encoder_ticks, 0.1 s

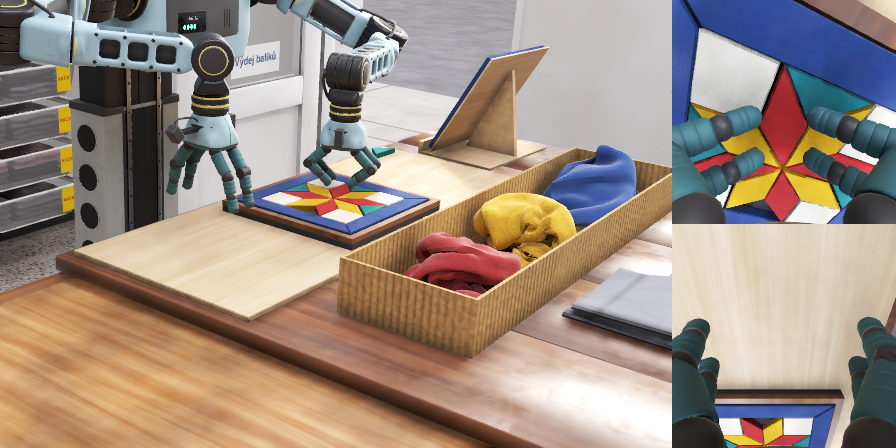R joints 72 72 -82 122 -100 85 48, 396 -277 101, 0 0 -100, -100 -2 0, 112, tips 19 -66 131, 19 66 131, -19 66 131, -19 -66 131. L joints 60 29 -80 103 -116 91 95, 413 62 37, -1 0 -100, 92 39 0, 29, tips 19 22 109, 19 -22 110, -19 -23 109, -19 23 109. Torso joints 675. Base. Camera 1428 -1368 594, -55 77 -34, 80 60 5
2866,2868,1111,3432,913,3013,2598,112,19,-66,131,19,66,131,-19,66,131,-19,-66,131,2733,2376,1142,3223,727,3089,3127,29,19,22,109,19,-22,110,-19,-23,109,-19,23,109,675,0,0,2048

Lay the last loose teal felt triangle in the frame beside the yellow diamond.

2866,2868,1111,3433,913,3014,2599,112,19,-66,131,19,66,131,-19,66,131,-19,-66,131,2734,2455,1155,3306,746,3099,3105,29,19,22,109,19,-22,110,-19,-23,109,-19,23,109,675,0,0,2048
